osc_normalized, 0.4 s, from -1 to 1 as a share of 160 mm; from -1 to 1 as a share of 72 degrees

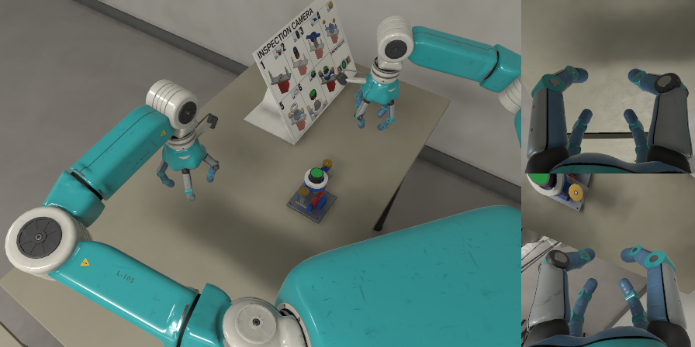R 482 -150 229, 0 0 -100, 32 -95 0, 47, tips 0 -30 124, 30 0 123, 0 30 123, -30 0 123. L 433 298 218, 0 0 -100, -15 -99 0, 67, tips 0 40 123, 40 0 123, 0 -41 124, -40 0 123. Camera -109 305 897, 60 -18 -78, -29 -96 0

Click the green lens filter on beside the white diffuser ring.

[0.045, -0.137, 0.011, 0.000, 0.000, 0.000, 0.26, 0.000, 0.000, 0.000, 0.000, 0.000, 0.000, 0.000, 0.000, 0.000, 0.000, 0.000, 0.000, 0.000, 0.000, 0.000, 0.000, 0.000, 0.000, -0.07, 0.000, 0.000, 0.000, 0.000, 0.000, 0.000, 0.000, 0.000, 0.000, 0.000, 0.000, 0.000]
